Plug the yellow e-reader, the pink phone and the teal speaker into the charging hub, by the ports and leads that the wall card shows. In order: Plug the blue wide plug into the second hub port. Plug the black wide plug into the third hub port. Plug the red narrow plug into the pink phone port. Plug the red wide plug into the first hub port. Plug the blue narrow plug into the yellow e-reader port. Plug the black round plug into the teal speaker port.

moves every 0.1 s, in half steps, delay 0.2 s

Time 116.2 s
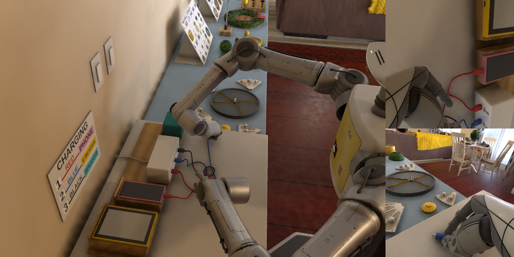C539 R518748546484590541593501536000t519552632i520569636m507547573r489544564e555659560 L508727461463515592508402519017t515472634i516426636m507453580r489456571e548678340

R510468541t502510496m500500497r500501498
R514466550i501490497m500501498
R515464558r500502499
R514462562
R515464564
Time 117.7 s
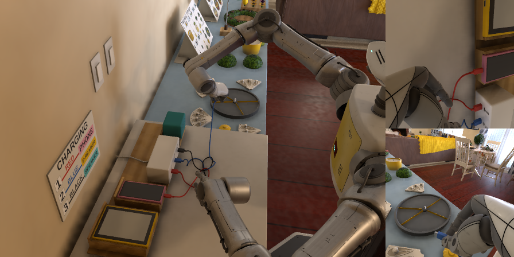C539 R527726584484590540593501536000t519551633i516570635m507548568r489547560e576640584 L508726461463515592508402519017t515472634i516426636m507453580r489456571e548678340

R503496506
hold
hold
hold
hold
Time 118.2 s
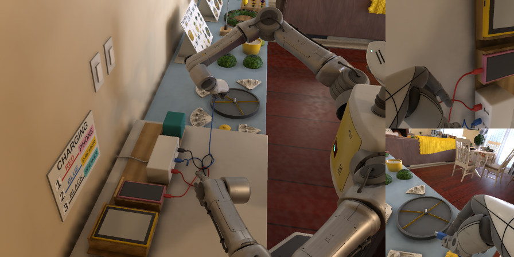C539 R527724586484590541593501536000t519551633i516570635m507548568r489547560e578639585 L508726461463515592508402519017t515472634i516426636m507453580r489456571e548678340

R502478498498500502500 L501488485500500498500
R501460496496498503500 L498480470e516472479
R500456492491492508500t503512495i502488497m500501499 L497474452500502498500
R501464484484488513500t503511495i502490497 L496474440500502498500
R498470470477484519500t503511495 L494472426500502498500
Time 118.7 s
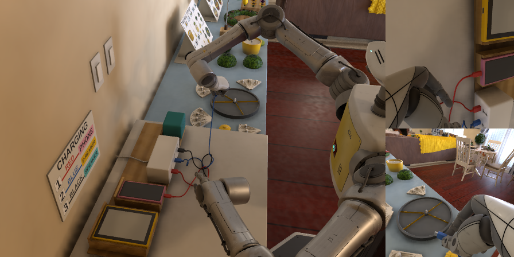C539 R527720586482590539593503537000t519551633i516570635m507548568r489547560e579637586 L508724457463516592506402519017t515472634i516426636m507453580r489456571e550675338

R493474454474482521500t503512495i502488497 L492470418500502498500
R491480432474480521500t503514494i502484496 L491470414500502498500
R487486413474480521500t503512495i502486497 L489472414
R482492398473480519500t503513494i502484495 L491476420500502498500
R479498390475482519500t503516492i502481494e483498487 L491478424
